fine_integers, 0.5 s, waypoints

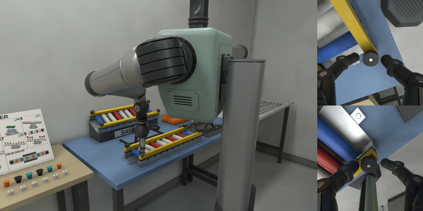R 199 -631 85, 0 0 -100, -84 -55 0, 34, tips 0 -27 144, 23 101 131, 0 25 146, -23 103 129. L 370 -161 88, 0 0 -100, -61 80 0, 35, tips 0 27 145, 23 -103 129, 0 -26 147, -23 -102 129. Base. Camera -172 729 579, 44 -87 -23, -89 -45 0
19897,-63102,8543,27603,-14973,-36,3436,0,-2695,14438,2303,10055,13106,0,2511,14645,-2303,10257,12882,36988,-16056,8767,10026,-29742,-13,3469,0,2688,14467,2303,-10268,12892,0,-2551,14697,-2303,-10231,12926,0,0,0

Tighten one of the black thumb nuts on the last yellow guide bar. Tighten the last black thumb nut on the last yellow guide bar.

19947,-63074,8535,30843,-5987,-82,915,0,-2079,14435,2303,10320,12889,0,1612,14645,-2303,10263,12874,37071,-16058,8785,18524,-25317,67,2006,0,1997,14466,2303,-10273,12878,0,-1681,14615,-2303,-10220,12938,-6,10,1
